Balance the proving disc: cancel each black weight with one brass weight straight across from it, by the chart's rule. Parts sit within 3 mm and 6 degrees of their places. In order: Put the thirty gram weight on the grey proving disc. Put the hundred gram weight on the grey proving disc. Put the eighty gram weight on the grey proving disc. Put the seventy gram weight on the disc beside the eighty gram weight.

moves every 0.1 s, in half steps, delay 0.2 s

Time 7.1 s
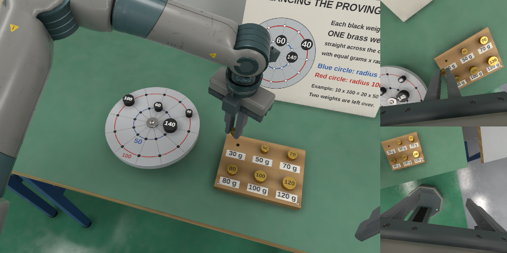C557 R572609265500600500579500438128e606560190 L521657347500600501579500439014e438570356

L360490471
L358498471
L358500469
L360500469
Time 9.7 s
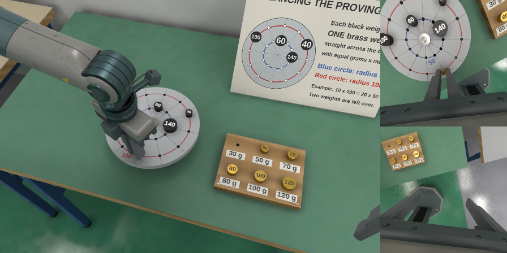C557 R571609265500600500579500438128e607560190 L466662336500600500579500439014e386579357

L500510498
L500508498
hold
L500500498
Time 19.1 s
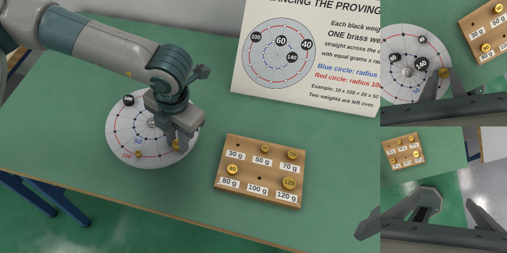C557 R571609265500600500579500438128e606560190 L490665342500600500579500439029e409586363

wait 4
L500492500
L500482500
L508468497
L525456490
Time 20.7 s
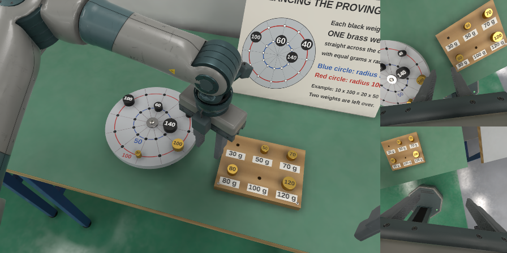C557 R572609265500600500579500438128e606560190 L516660333499600500579500439042e437582360

L533548487
L517540493
L506526496
L500514498
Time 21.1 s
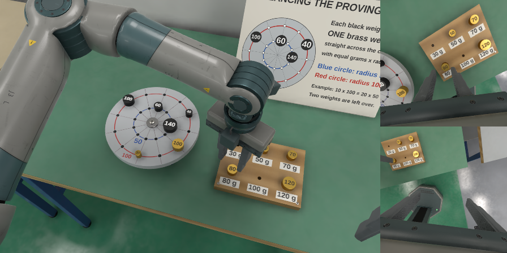C557 R572609265500600500579500438128e606560190 L524667330499600500579500439042e445587359

hold
hold
hold
L498500500
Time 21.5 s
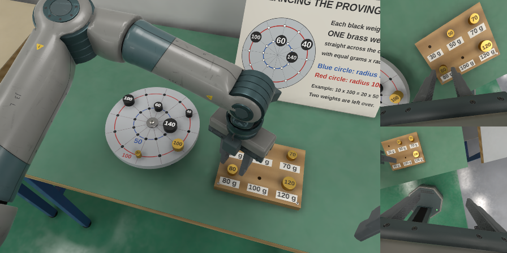C557 R572609265500600500579500438128e606560190 L525669330500600500579500439042e446588359

L496508500
L496518500
L496528500
L496534500
L496532498
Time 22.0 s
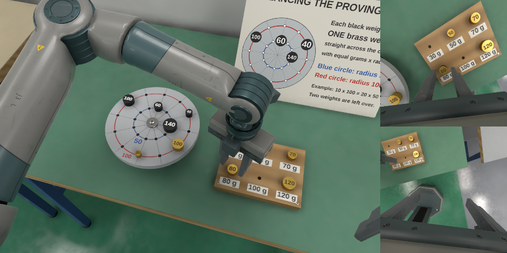C557 R572609265500600500579500438128e606560190 L524672330500600500579500439042e446590360

L496526498
L498514498
L498506498500500500460
L498500498500500500460
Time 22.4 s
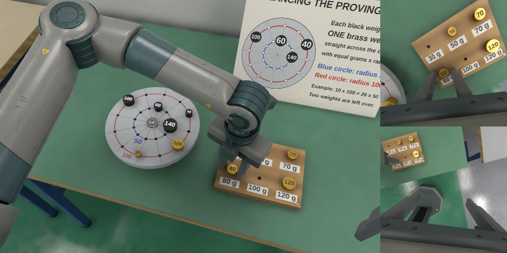C557 R572609265500600500579500438128e606560190 L524677330500600500579500439040e446593360

L498498500500500500474
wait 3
L498492498
L498480498
L496458500
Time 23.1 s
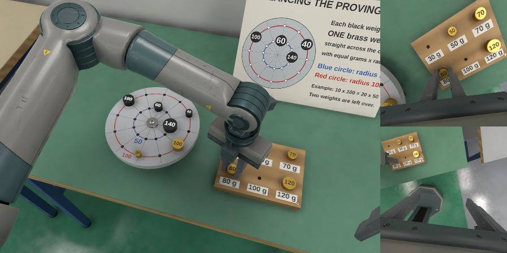C557 R572609265500600500579500438128e606560190 L524677330500600500579500439025e446593360

L494434502
L481412507
L459396515
L430402529
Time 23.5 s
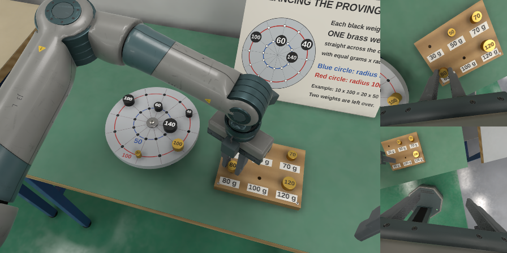C557 R572609265500600500579500438128e606560190 L524668330500600500579500439025e445588360

L401426540
L380456551
L367478556
L363490557
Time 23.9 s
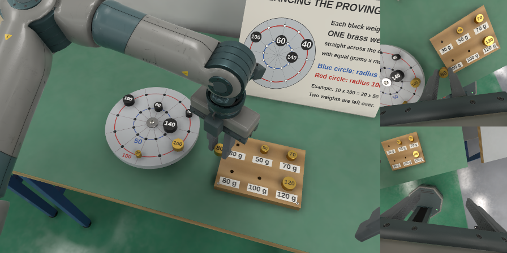C557 R572609265500600500579500438128e607560190 L510655336501600500579500439025e429583361

L363496555
L363498555
L365498554
L370500552
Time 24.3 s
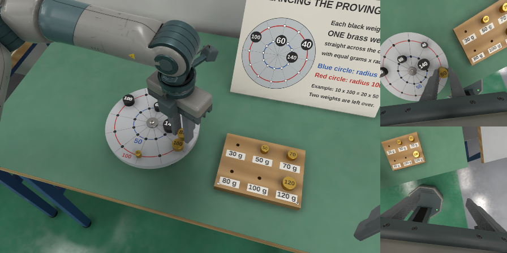C557 R571609265500600500579500438128e606560190 L489654345501600500579499439025e405586362

L378502549
L394510542
L417520534
L442528522
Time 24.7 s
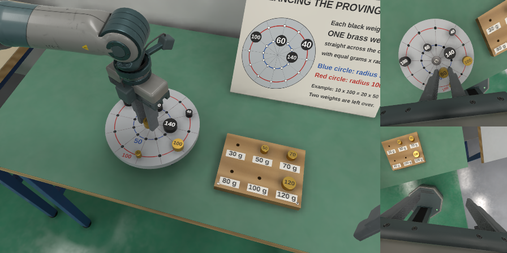C557 R571609265500600500579500438128e607560190 L469655354501600500579499439025e383591359

L467530511
L484522505
L494512500
hold
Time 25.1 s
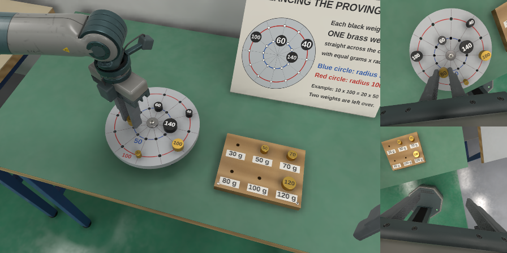C557 R571609265500600500579500438128e606560190 L461660357500600500579500439025e376595357

L500500498
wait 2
L500500498
L498504498
L498508498
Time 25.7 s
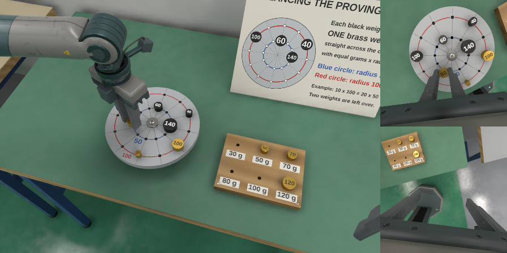C557 R571609265500600500579500438128e607560190 L461660357500600500579500439025e376595357

L498510498
L500510498
L500508498
L500508498
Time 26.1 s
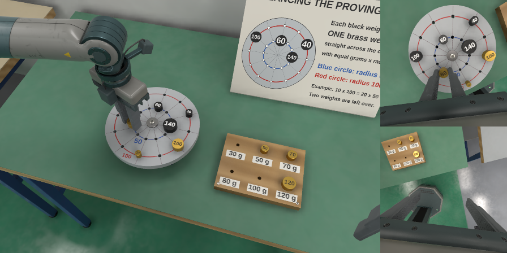C557 R571609265500600500579500438128e607560190 L461662357500600500579500439025e376596357

L500508498
L498510498
L498510498
L500508498
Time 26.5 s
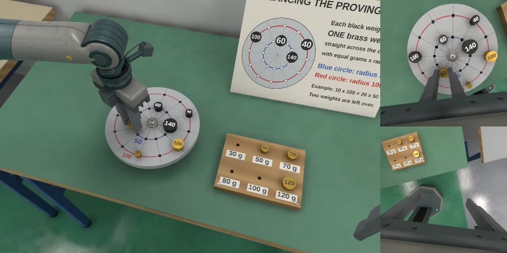C557 R571609265500600500579500438128e606560190 L461664357500600500579500439025e376597357

L500504498
hold
hold
L500498498500500500513
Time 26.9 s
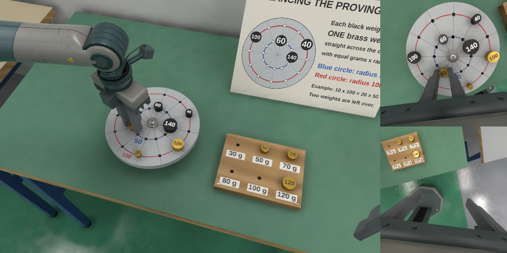C557 R571609265500600500579500438128e607560190 L461665357500600500579500439025e376597357

hold
hold
hold
L498498498
hold
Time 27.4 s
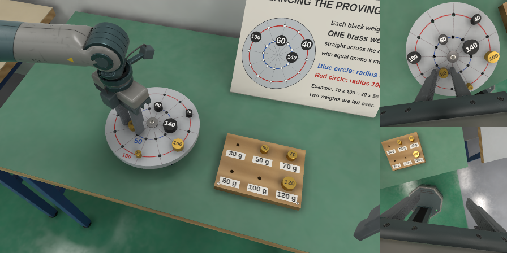C557 R571609265500600500579500438128e607560190 L461665357500600500579500439038e376597357

hold
L500492498
L500480498
L512464495
L537452493
L569454485500500500503
L606468480
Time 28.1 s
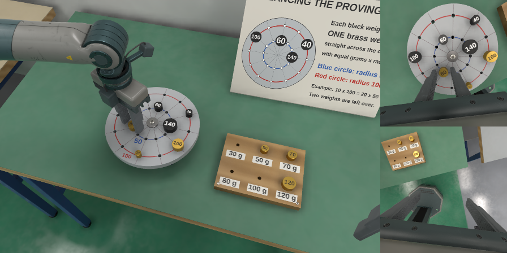C557 R571609265500600500579500438128e607560190 L462662357500600500579500439038e378596357

L630482476
L645494473
L647498471
L649498470
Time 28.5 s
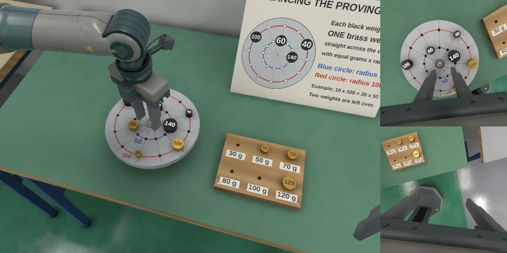C557 R571609265500600500579500438128e606560190 L478657354500600499579500439041e397592362

L649498472
L649498472
L647498471
L647500471
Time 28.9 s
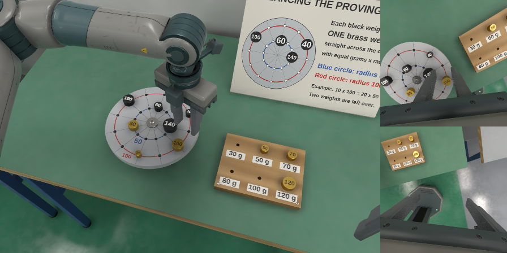C557 R571609265500600500579500438128e606560190 L502657350499600499579500439041e422591364

L647498473
L649498474
L649500474
L647502473
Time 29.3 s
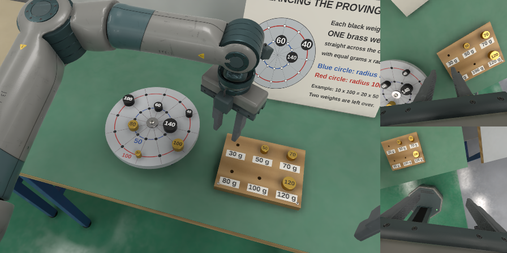C557 R572609265500600500579500438128e606560190 L526657346499600499579500439041e446591360

L638512475
L628524476
L604540482
L575552488
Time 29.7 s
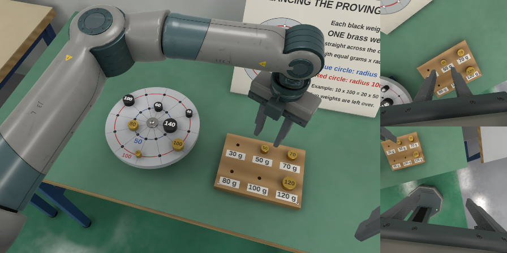C557 R572609265500600500579500438128e606560190 L550658342499600499579500439041e469593351

L545554493
L522546498502500496500
L506532500
hold
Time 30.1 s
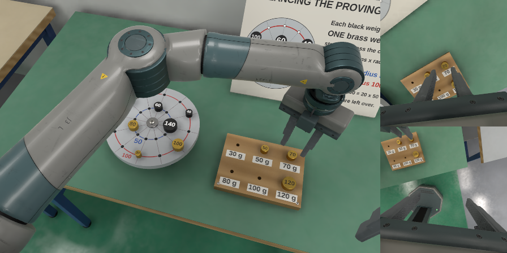C557 R572609265500600500579500438128e606560190 L563666339499600499579500439041e478599345

hold
hold
hold
L498504500
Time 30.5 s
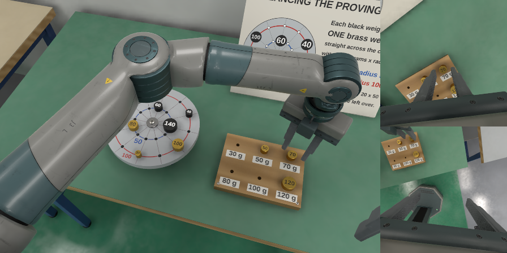C557 R572609265500600500579500438128e606560190 L564669339500600500579500439041e478600345

L496512500
L496522500
L496532500
L496534502
L496528502
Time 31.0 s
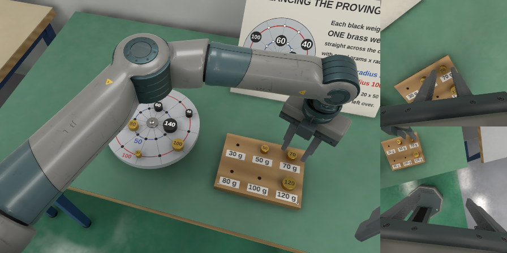C557 R572609265500600500579500438128e606560190 L564672339500600500579500439041e478602345

L498518500
hold
L496502498500500500460
hold
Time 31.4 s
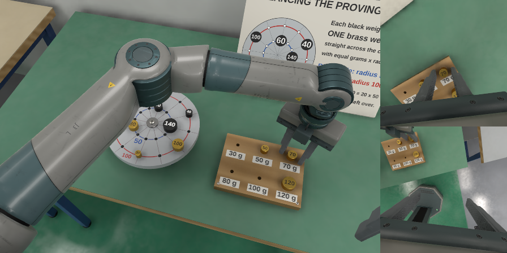C557 R572609265500600500579500438128e606560190 L564677340500600500579500439041e478604346

L496498500
hold
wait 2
L498492500
L498480500
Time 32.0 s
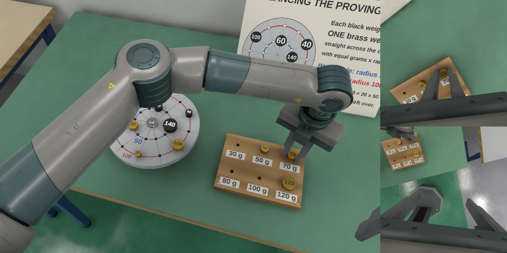C557 R572609265500600500579500438128e606560190 L563677340500600500579500439023e478604346

L496458500
L494430500
L480408502
L455394509
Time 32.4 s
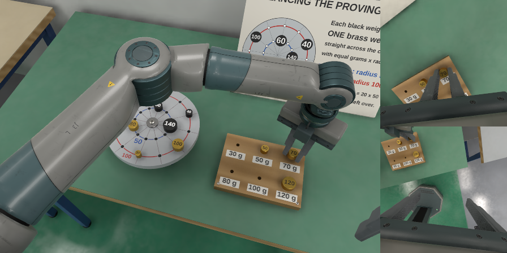C557 R572609265500600500579500438128e606560190 L563670340500600500579500439023e478601346

L422404518
L390426525
L369456532
L357478533
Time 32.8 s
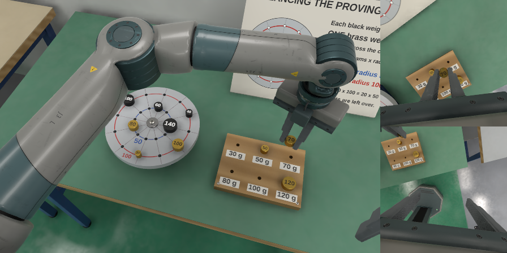C557 R572609265500600500579500438128e606560190 L551656342501600501579500439023e468593351

L353492535
L353496533
L351500532
L351500532
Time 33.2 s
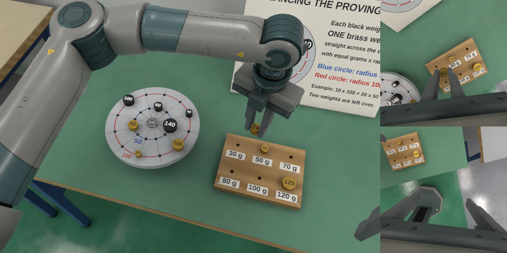C557 R572609265500600500579500438128e606560190 L531654347501600501579500439023e447592360

L351500532
L353500533
L353500535
L353500535
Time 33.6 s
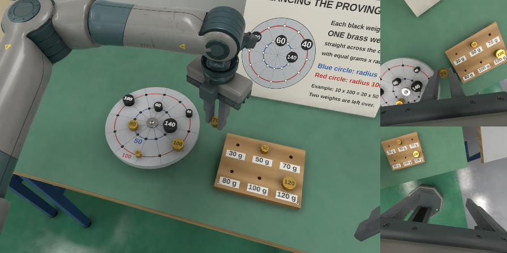C557 R572609265500600500579500438128e607560190 L508654353501600500579499439023e423593364

L353500533
L353498533
L353498533
L355498533
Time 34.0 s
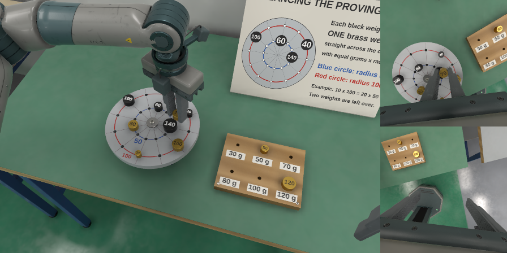C557 R571609265500600500579500438128e607560190 L482654359501600500579499439023e400596363

L361500531
L369502528
L388508523
L410520519
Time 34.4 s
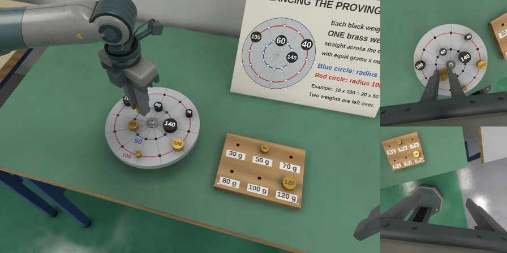C557 R571609265500600500579500438128e607560190 L462654364501600500579499439023e377599358

L439528511
L465530505
L484522501
L494512500
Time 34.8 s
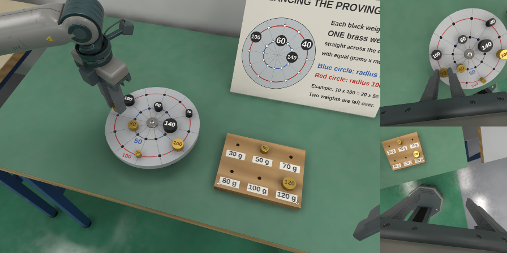C557 R571609265500600500579500438128e607560190 L450659367500600500579499439023e366602353

hold
hold
hold
hold
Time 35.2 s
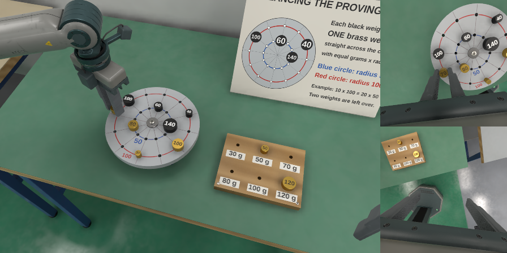C557 R571609265500600500579500438128e607560190 L449660367500600500579500439023e366603352

L500502498
L500506496
L500510496
L500510496
L500510498
L500508498
